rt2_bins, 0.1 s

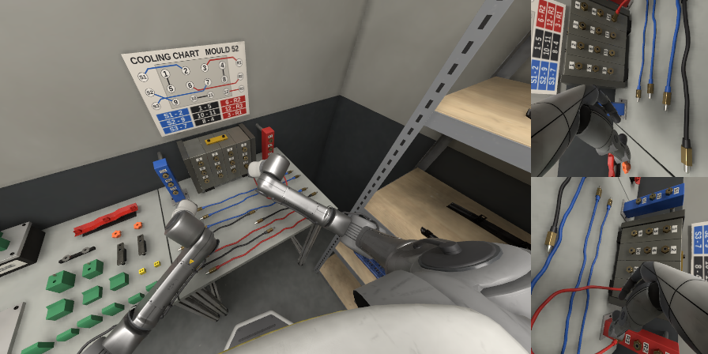R 674 -196 128, 49 -46 -74, 53 83 -17, 11, tips 17 31 122, 18 70 124, 7 46 80, -11 44 72. L 564 172 104, 26 58 -77, -91 41 0, 12, tips 16 -31 122, 18 -70 124, 7 -47 80, -11 -43 71. Base. Camera 131 -26 712, 65 -22 -73, -32 -95 0

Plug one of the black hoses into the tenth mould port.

0 125 126 127 130 126 117 229 128 128 128 128 128 128 128 128 128 128 128 128 124 128 124 128 128 139 227 128 128 128 128 128 128 128 128 128 128 128 128 128 128 128
